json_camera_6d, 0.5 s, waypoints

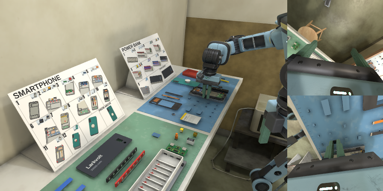R 318 0 1170, 0 89 46, -86 -23 44, 10. L 318 141 543, 0 89 46, 8 46 -88, 110. Base. Camera 1418, 0 -89 -46
{"right": {"position": [0.318, 0.000, 1.170], "rotation": [-0.502, 0.398, -0.768, -0.865, -0.233, 0.445], "gripper": 0.010}, "left": {"position": [0.318, 0.141, 0.543], "rotation": [0.997, -0.043, 0.071, 0.083, 0.460, -0.884], "gripper": 0.110}, "base": [0.000, 0.000, 0.000]}

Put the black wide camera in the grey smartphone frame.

{"right": {"position": [0.308, -0.036, 1.244], "rotation": [-0.510, 0.398, -0.763, -0.860, -0.232, 0.454], "gripper": 0.008}, "left": {"position": [0.318, 0.140, 0.544], "rotation": [0.997, -0.043, 0.071, 0.083, 0.460, -0.884], "gripper": 0.110}, "base": [0.000, 0.000, 0.000]}
